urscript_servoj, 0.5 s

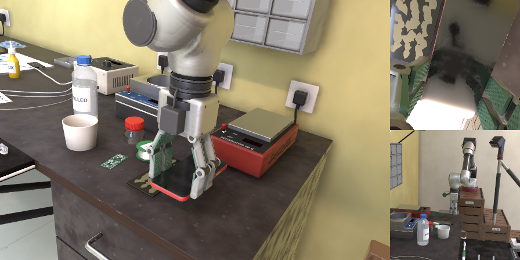R joints -86 46 90 1 44 85, 368 536 69, -1 0 -100, 1 -100 0, 73. Camera -6 292 355, 78 47 -41, 56 -82 11
servoj([-1.5058, 0.7959, 1.5739, 0.0104, 0.7741, 1.4850])
rq_move(89)

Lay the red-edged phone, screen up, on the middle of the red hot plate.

servoj([-1.4884, 0.7735, 1.5723, -0.0042, 0.7944, 1.4772])
rq_move(125)
